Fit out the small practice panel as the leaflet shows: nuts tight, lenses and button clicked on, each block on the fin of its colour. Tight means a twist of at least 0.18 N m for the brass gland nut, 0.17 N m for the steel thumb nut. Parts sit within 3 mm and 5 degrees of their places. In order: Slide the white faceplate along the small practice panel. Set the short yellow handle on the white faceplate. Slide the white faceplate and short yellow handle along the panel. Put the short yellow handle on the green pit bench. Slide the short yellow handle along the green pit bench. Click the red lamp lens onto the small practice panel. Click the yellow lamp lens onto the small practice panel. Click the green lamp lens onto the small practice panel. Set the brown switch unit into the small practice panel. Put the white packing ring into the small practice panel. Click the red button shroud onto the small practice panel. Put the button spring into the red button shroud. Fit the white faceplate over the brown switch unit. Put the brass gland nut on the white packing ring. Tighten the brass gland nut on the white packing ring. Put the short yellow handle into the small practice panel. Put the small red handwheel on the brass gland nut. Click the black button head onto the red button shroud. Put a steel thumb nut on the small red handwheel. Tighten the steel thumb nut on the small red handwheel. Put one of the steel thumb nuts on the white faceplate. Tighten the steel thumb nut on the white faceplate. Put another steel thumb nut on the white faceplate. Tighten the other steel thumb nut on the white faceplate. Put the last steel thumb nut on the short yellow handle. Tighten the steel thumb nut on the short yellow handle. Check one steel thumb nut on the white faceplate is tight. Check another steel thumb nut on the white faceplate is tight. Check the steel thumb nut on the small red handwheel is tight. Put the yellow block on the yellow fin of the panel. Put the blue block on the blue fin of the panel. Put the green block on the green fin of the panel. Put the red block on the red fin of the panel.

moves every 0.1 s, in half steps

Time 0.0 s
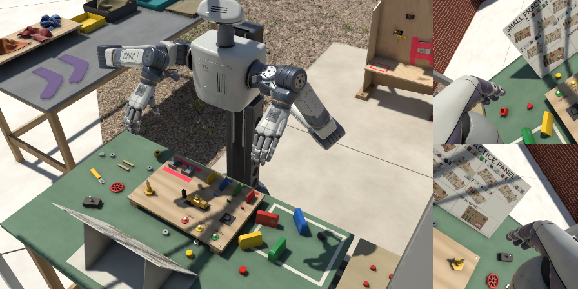C541 R432709524500600500444500417096t515488623i521606624m504606625r487607622l472604602e389685600 L530697473500600500556500583096t515512623i521394624m504394625r487393622l472396602e589715512

Rt500501500i500499500m500499500r500499500l500499500 Lt500499500i500501500m500501500r500501500l500501500
R489498506500500497500t500511501i500488501m500488500r500488500l500491505 L508500494499496498500t500489501i500512501m500512500r500512500l500509505e508494504
R476496515502502496500t500512501i500486501l500492504 L520502487499492496500t500488501i500514501r500512500l500508504e525486513
R451490532504502492500t500514501i500487500m500488500r500489500 L542502476498482494500t500486501i500513500m500512500r500512500e544472525
R428484547506504485500t500513500i500488500m500488500r500488500l501489503 L562500463497472490500t500487500i500512500m500512500r500512500l501511503e550464530
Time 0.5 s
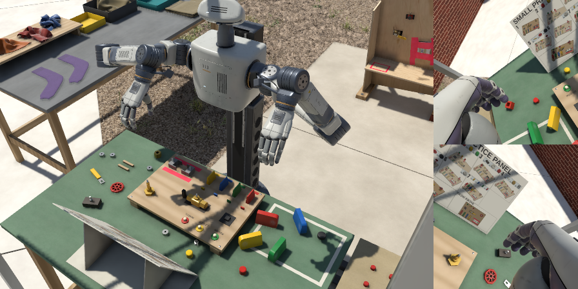C541 R425708528504600502443503418074t515502625i521590625m504592625r488593622l473593608e386686604 L536698469503600499549499587074t515498625i521410625m504408625r488407622l473407608e593712514

R410480561508504481500t500512500i500488500m500488500r500488500l500487502 L578500454498466487500t500488500i500512500m500512500r500512500l500513502e542470526
R402478567507506480500t500512500i500488500m500488500r500489500l500488501 L584502449498464487500t500488500i500512500m500512500r500512500l500512501
R401480565508506481500t500511500i500488500m500488500r500488500l499492499 L582506450498466487500t500489500i500512500m500512500r500512500l500508499
R402480562508506481500t500510500i500495500m500489500r500489500l499493499 L581506454499466486500t500490500i500505500m500511500r500511500l500507499
R406480561508504481500t500502500i500495500m500495500r500495500l500497500 L563504464499474488500t500498500i500505500m500505500r500505500l500503500
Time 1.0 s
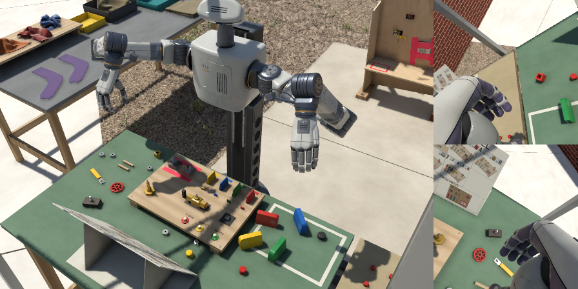C541 R403702544521598507441519422039t515520624i521574625m504573625r488574622l472576609e375690624 L557699457514599501521496598039t515480624i521426625m504427625r488426622l473424609e599708519

R406482564507504480500t500502500m500497500r500497500l500497500 L545502476500482493500t500498500m500503500r500503500l500503500
R403482564507504480500t500502500r500498500 L523500487499490496500t500498500
R400482566508506481500t501514498i500494499m500495499 Lt501486498i500507499m500505499
R400482566508506481500t500506499i500497499m500498499 Lt500494499i500503499m500502499
R402484567507506482500t500499500i500501500m500501500e494494552 Lt500501500i500498500m500499500
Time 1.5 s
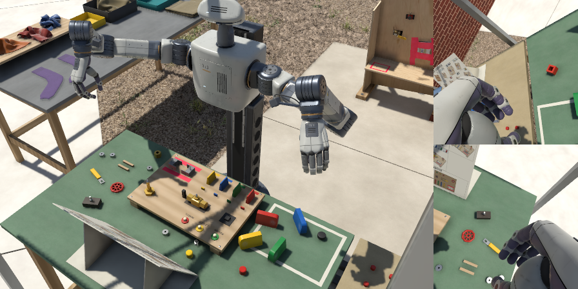C541 R379698560538592512442533426026t516528623i521568625m504570625r488572622l472574609e371693639 L561699455517599501515496599026t516472623i521433625m504430625r488428622l473426609e599707519

R406486564505504481500m500502501e497488550 Li500496501m500498501
R414486558505504484500e499488536
R429490546505504486500
R452494529503504490500
R475498514
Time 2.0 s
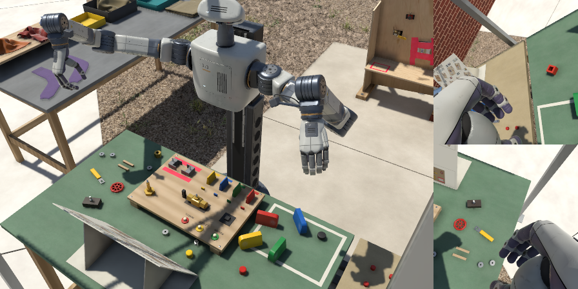C541 R362695572549586513444543429033t515523624i521571625m504571626r488572622l472574609e371691647 L561699455517599501515496599034t515477624i521429626m504429626r488428622l473426609e599707519

R491498504502500499500
hold
hold
hold
L500500500 B500499501
B500491504
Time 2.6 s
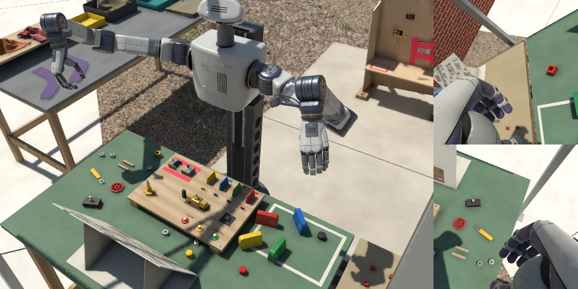C541 R361695572549586514445543429033t515523624i521571625m504571626r488572622l472574609e371691647 L561699455517599501515496599034t515477624i521429626m504429626r488428622l473426609e599707519

B500478511
B500463518
B499451525
B498442529
B497436532
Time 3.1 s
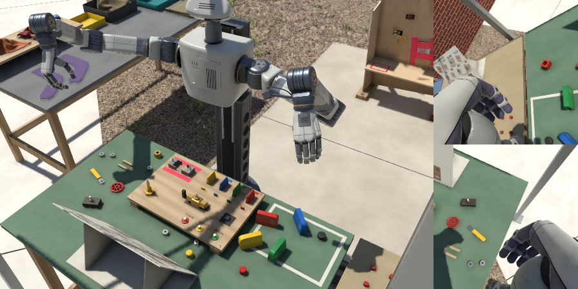C541 R350695573548586517449543425033t515523624i521571625m504571626r488572622l472574609e354691648 L557699470517599503508496600034t515477624i521429626m504429626r488428622l473426609e591707536

B496437532
B495440530
B494449526
B494460521
B496474514
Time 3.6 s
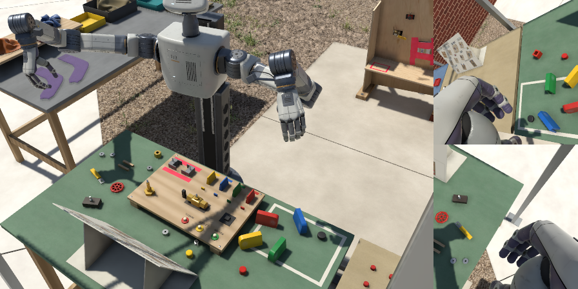C541 R333695576547586522457543421033t515523624i521571625m504571626r488572622l472574609e331691650 L550698493517599504498496600034t515477624i521429626m504429626r488428622l473426609e578707562

hold
hold
hold
hold
hold
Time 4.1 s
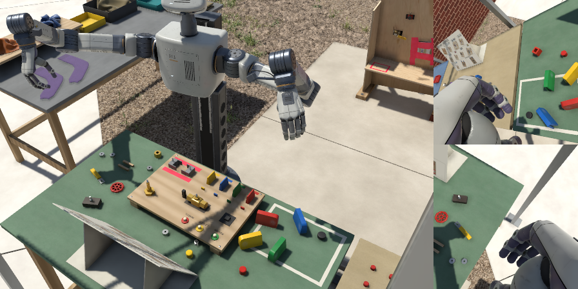C541 R334695575546586522458543420033t515523624i521571625m504571626r488572622l472574609e329691650 L551699495516599505497496600034t515477624i521429626m504429626r488428622l473426609e577707565

hold
hold
hold
hold
hold
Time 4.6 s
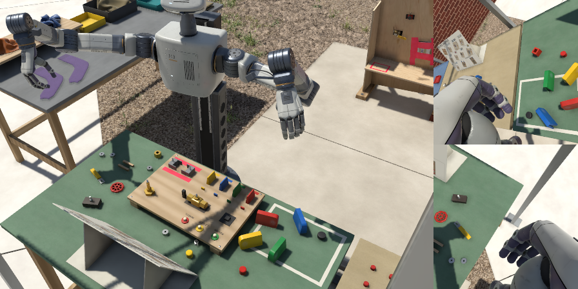C541 R333695575546586522458543420033t515523624i521571625m504571626r488572622l472574609e329691650 L550699495516599504497496600034t515477624i521429626m504429626r488428622l473426609e576707565

hold
hold
hold
Re500498500 Le491512492
Le488516487
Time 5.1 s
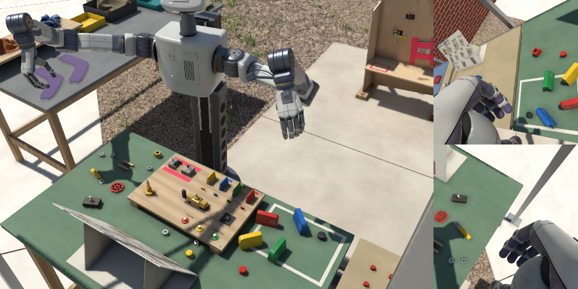C541 R333695576546586522458543420033t515523624i521571625m504571626r488572622l472574609e329691650 L550699495516599504497496600034t515477624i521429626m504429626r488428622l473426609e576708564

L490506497502506499500e484522485
L479512496502514496500e484520485
L457524493504528495500e490516490
L436538491504544492500e492516493
L420550493504556492500e488524491
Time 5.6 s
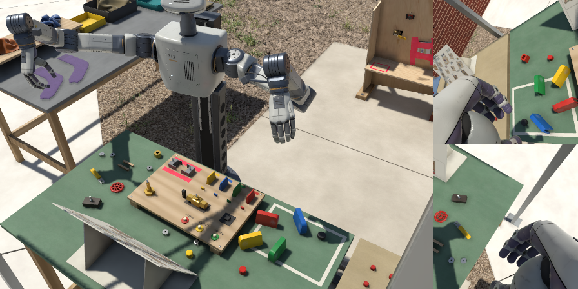C541 R333695576546586522458543420033t515523624i521571625m504571626r488572622l472574609e329691650 L543703494520598503515494599034t515477624i521429626m504429626r488428622l473426609e573712561

L409554496504562495500e488524491
L410560501503562498500e492526496
L415560504503562498500
L418564507502564499500
L421566512500562503500
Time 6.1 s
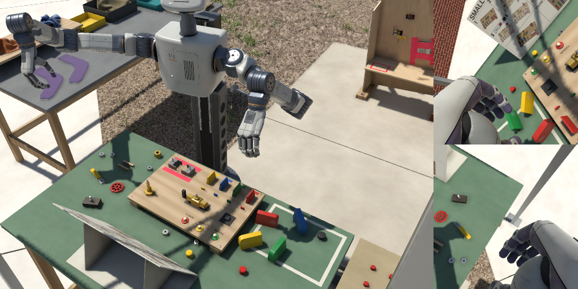C541 R333695576546586522458543420033t515523624i521571625m504571626r488572622l472574609e329691650 L521718494524597493563490577034t515477624i521429626m504429626r488428622l473426609e570719560

L423568518498562507500
L426566521496560508500
L428570527494560512500
L431570532492560516500
L439570539489558518500
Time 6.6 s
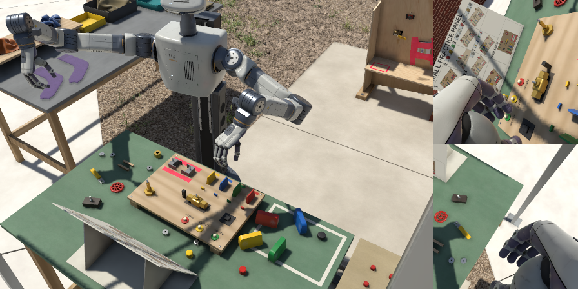C541 R333695575546586522458543420033t515523624i521571625m504571626r488572622l472574609e329691650 L502735499509598480594498535034t515477624i521429626m504429626r488428622l473426609e572728563

L442572546487556522500
L450570553483552528500
L456570558478552534500
L471560557474544535500e534542572
L486552554474532532500e524562577
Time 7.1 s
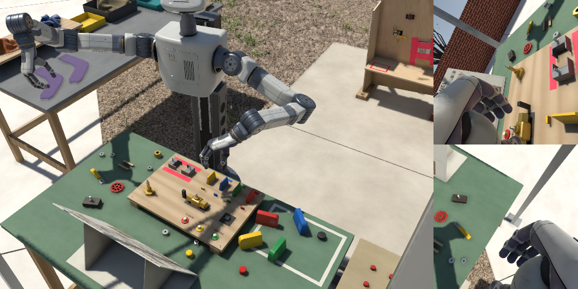C541 R333695576546586522458543420033t515523624i521571625m504571626r488572622l472574609e329691650 L489751512475591467597523489034t515477624i521429626m504429626r488428622l473426609e579736576

L497546550475522529500e504588582
L510544550472516529500e498594597
L528544554465508529500e490598626
L545544559459502529500e478600653
L566540560457492523500
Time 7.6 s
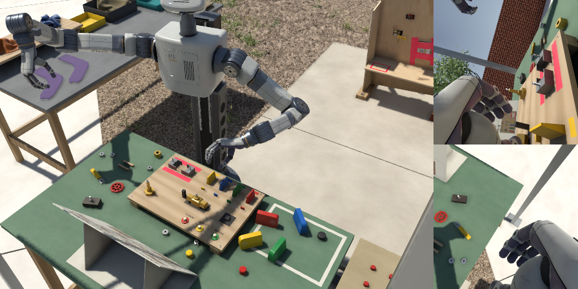C541 R333695575546586522458543420033t515523624i521571625m504571626r488572622l472574609e329691650 L492761524449569449586541469034t515477624i521429626m504429626r488428622l473426609e578759604

L583536560458482514500
L592528558460476503500
L595524559462474496500
L595518556466472488500
L593522553469472483500e443500624
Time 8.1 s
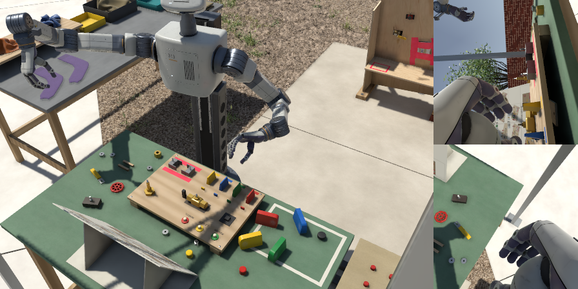C541 R333695576546586522458543420033t515523624i521571625m504571626r488572622l472574609e329691650 L515766538460544420590534473034t515477624i521429626m504429626r488428622l473426609e565771645

L578536544475478481500e445496597
L561554534482484483500e448502570
L539556521489490488500e456506541
L523544510495494494500e473506521
L508524504498498497500e488502507
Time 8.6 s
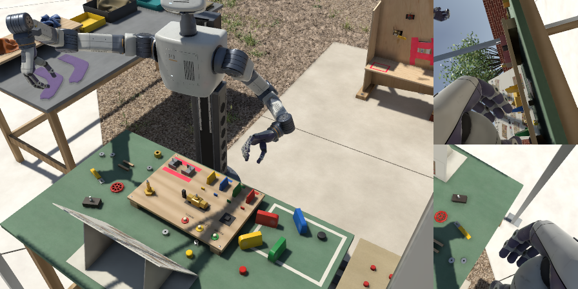C541 R333695576546586522458543420033t515523624i521571625m504571626r488572622l472574609e329691650 L529777545476535410596519482034t515477624i521429626m504429626r488428622l473426609e553771661

hold
hold
L499500498
hold
hold
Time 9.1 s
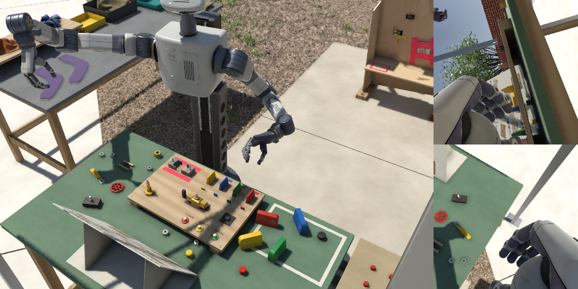C541 R333695576546586522458543420033t515523624i521571625m504571626r488572622l472574609e329691650 L530778545476535409597519482034t515477624i521429626m504429626r488428622l473426609e553771661

hold
B500497506
B499491518
B497484532
B495478545
B493471558
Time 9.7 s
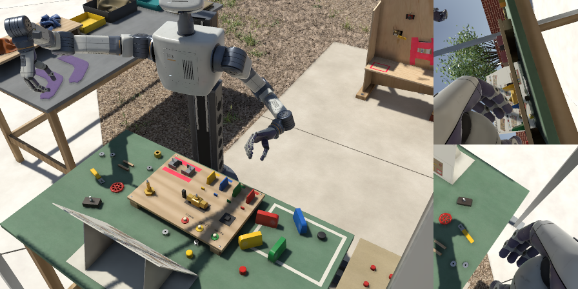C541 R336695568544586526464543417033t515523624i521571625m504571626r488572622l472574609e326691643 L534778553484535408598519490034t515477624i521429626m504429626r488428622l473426609e548771671

B491466567
B489463574
L498500501 B486462579
B484462580
B482464579
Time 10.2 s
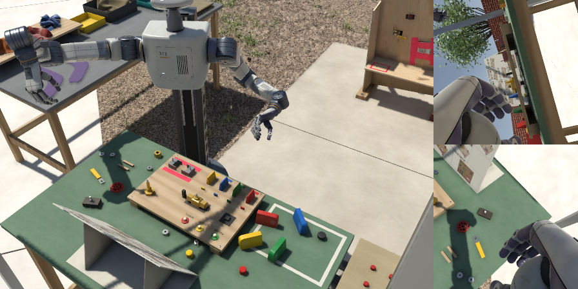C541 R348695549536586537487543411033t515523624i521571625m504571626r488572622l472574609e320691618 L544778586508535407597519515034t515477624i521429626m504429626r488428622l473426609e527771704

B481467575
B481471568
B483476559
B485481547
B489487535
